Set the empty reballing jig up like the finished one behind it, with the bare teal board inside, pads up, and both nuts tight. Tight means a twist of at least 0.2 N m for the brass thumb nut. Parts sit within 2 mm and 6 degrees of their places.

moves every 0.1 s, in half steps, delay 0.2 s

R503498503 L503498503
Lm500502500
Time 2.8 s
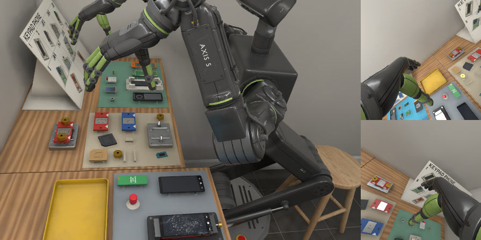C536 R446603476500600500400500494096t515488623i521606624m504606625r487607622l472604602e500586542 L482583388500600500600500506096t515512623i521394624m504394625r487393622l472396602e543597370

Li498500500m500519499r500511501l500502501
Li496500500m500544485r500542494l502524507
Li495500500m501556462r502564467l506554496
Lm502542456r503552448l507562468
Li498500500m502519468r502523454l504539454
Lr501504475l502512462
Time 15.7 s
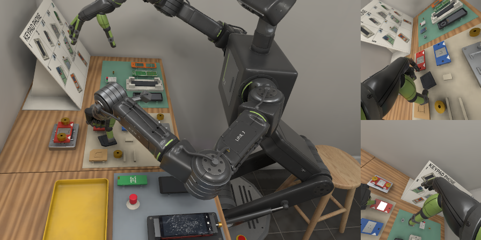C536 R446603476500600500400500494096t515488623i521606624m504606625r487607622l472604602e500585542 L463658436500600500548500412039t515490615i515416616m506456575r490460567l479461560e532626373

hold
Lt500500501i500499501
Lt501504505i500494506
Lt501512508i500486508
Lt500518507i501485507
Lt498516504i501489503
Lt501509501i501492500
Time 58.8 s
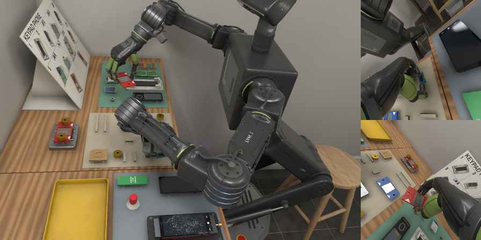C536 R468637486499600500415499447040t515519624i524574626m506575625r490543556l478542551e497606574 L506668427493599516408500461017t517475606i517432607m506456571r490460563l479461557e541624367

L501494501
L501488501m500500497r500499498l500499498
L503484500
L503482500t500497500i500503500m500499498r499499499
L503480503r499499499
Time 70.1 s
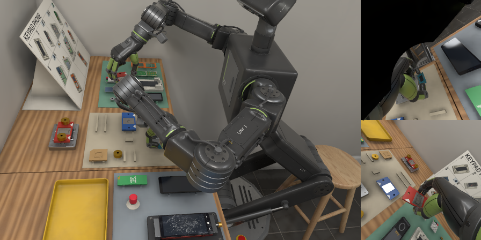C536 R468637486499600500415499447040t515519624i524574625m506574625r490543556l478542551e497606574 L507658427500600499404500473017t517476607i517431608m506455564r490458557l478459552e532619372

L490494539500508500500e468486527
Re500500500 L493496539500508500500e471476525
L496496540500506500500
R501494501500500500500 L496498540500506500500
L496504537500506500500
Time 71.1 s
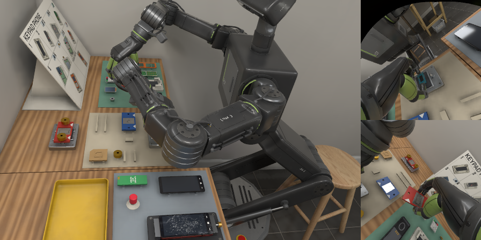C536 R468637486499600500415500447040t515519624i524574625m506574625r490543556l478542551e497606574 L503658446500600500401500484017t517476607i517431608m506455564r490458557l478459552e518616385

L501516507e497500503
L503508503
hold
hold
R501498501
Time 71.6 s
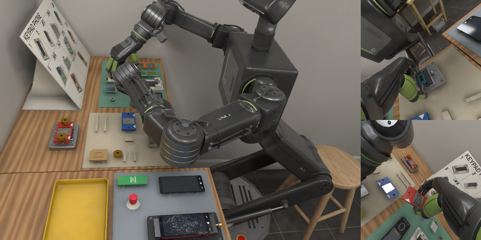C536 R468637486499600500415500447040t515519624i524574625m506574625r490543556l478542551e497605574 L503662449500600500401500484017t517476607i517431608m506455564r490458557l478459552e516617386

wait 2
Rt500522494 L501500501500502500500
L503502503
L503504503
hold
L501500501
hold
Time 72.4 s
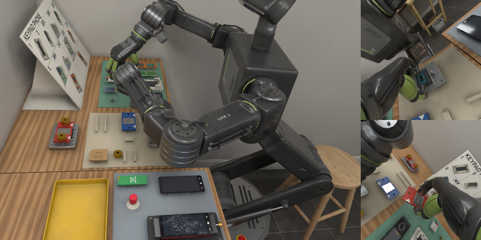C536 R468637486499600500415500447040t514519624i524574625m506575625r490543556l478542551e497605574 L503662449500600500401500484017t517476607i517431608m506455564r490458557l478459552e516618387

hold
hold
L503500500
hold
L501500499
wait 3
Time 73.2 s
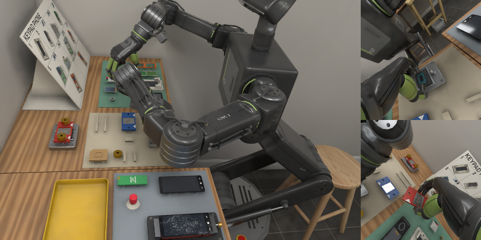C536 R468637486499600500415500447040t514519624i524574625m506575625r490543556l478542551e497605574 L503663449500600500401500484018t517476607i517431608m506455564r490458557l478459552e516618386

L503500500
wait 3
Rt503522495
hold
hold
Lt500498499i500502499
Lt500501500i500501500
Lt500502500i500498500
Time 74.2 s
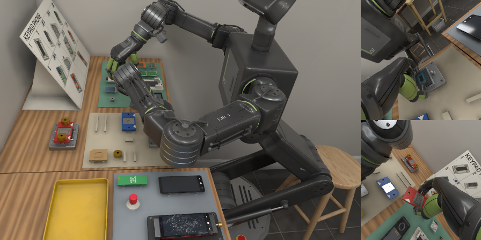C536 R468637486499600500415500447040t515519624i524574625m506575625r490543556l478542551e497605574 L503663449500600500401500484018t517476607i517432608m506455564r490458557l478459552e516618386

Lt500503500i500497500
hold
hold
L501498501
L501496501t500501501i500498501
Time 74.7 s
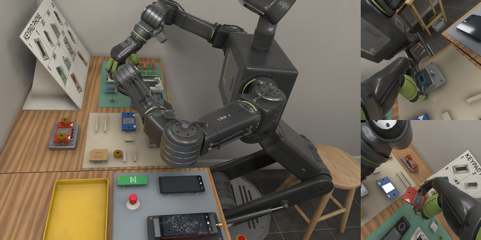C536 R468637486499600500415500447040t515519624i524574625m506575625r490543556l478542551e497605574 L503663448500600500401500484021t517478606i517429607m506455564r490458557l478459552e516618386

L501492501
L501488501m500500501r500500501l500500501
L503490500t499500500m500501505r500502503l500501504
L503494500t499499499i499500500m500501507r501503504
Lm500501507r501503504l500501502
Lm500500505r500500502l500500502
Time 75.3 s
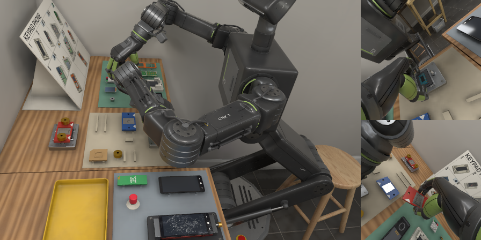C536 R468637486499600500415500447040t515519624i524574625m506575625r490543556l478542551e497605574 L503661448500600500401500484023t517479607i517428608m506456566r490459559l478459553e516617386

Lr500500502
Lr500500502
Lr500500502l500500502
L501490501499498501500t500501500r500499503l501501503
L500474500499496501500
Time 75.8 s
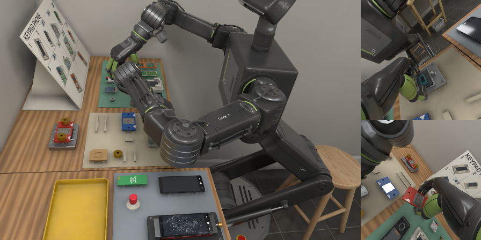C536 R468637486499600500415500447040t515519624i524574625m506575625r490543556l478542551e497605574 L503661448500600500401500484021t516478606i517428608m506456574r490461564l478460557e516617386

Rt501522495 L497466497500490500500i500499500
L496466493500482500500
L493472490500476500500t500501500
L492480486500470500500
L488486481500466500500i500499500
